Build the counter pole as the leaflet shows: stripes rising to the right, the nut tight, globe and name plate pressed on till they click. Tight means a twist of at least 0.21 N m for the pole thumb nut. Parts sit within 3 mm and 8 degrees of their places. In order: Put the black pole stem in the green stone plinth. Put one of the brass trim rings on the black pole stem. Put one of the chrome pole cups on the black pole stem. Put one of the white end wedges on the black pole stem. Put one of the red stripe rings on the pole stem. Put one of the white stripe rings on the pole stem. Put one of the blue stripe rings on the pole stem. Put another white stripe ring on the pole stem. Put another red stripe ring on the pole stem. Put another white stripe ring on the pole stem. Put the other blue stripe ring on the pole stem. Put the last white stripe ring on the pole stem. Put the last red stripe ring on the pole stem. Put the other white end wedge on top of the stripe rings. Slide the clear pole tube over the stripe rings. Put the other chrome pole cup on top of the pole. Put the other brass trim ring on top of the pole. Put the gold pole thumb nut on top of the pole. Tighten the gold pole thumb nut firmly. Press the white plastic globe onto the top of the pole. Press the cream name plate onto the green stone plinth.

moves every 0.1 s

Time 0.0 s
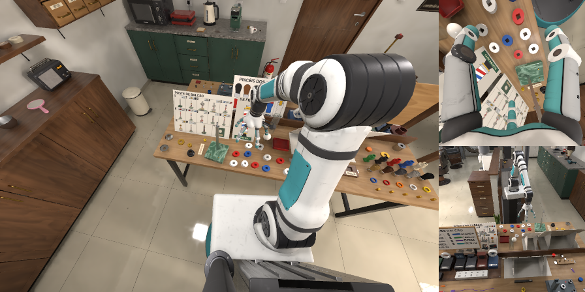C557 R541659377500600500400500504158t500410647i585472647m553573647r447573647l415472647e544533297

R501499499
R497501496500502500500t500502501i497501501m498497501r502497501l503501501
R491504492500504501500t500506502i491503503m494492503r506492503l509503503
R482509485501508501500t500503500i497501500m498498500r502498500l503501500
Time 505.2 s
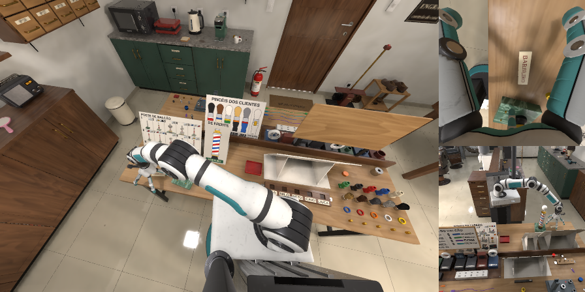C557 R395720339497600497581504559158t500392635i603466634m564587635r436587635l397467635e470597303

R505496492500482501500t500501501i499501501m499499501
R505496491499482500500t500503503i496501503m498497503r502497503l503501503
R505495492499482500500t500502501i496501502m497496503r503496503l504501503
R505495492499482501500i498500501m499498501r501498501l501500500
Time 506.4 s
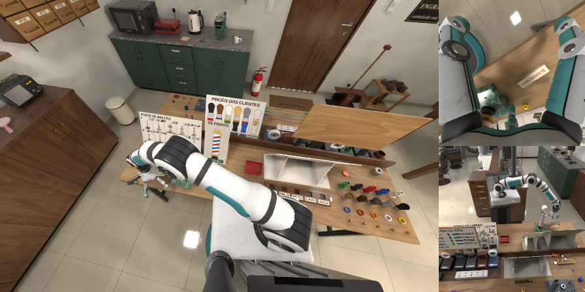C557 R400716330499600492514508599158t500399639i596469640m558580641r441580641l405469640e471588300

R504501494499487500500t500502502l502500502
R503504496500491500500l502501502
R502505497i497501502m497496502r502497502l503501502
R501504498500499500500t500505502i492503504m494492504r506492504l509503504
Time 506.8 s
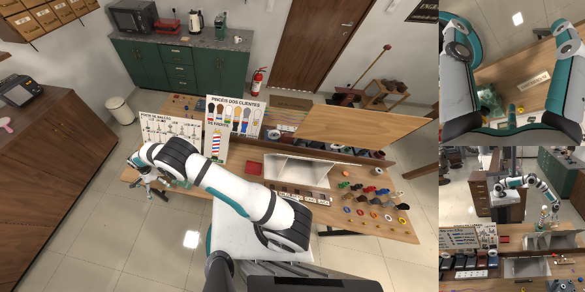C557 R401718328500600492502508600158t500401641i592470642m557578643r443579642l407470642e471588300

Rt500501500i501500499m499500500r501499500l501500500
Ri502500499m502503498r498502499l498499499
Rt500498500
R501499500t500499500
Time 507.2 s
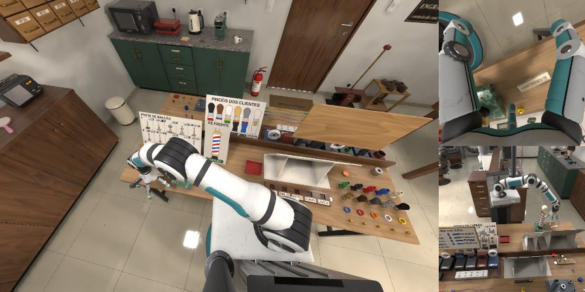C557 R400719328500600492502508600158t500402642i593470642m557579642r442579642l407470642e470589300

hold
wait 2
R497496499
R493494500
R491496500
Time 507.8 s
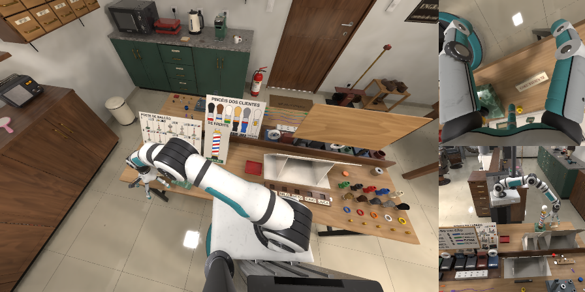C557 R399718329500600492503508600158t500402642i593470642m558579642r442580642l407470642e470590300

R492499500
R496502499
R499502499
R501501499
